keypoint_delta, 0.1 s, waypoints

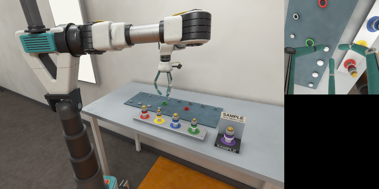R 111 423 902, -2 100 -1, -65 -2 -76, 39, tips 0 -26 199, 22 13 199, -22 13 199. Base. Camera 561, -3 42 91, 100 8 0

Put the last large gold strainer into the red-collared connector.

R562493510487500514519501485t500500500i500500500m500500500 B500499500
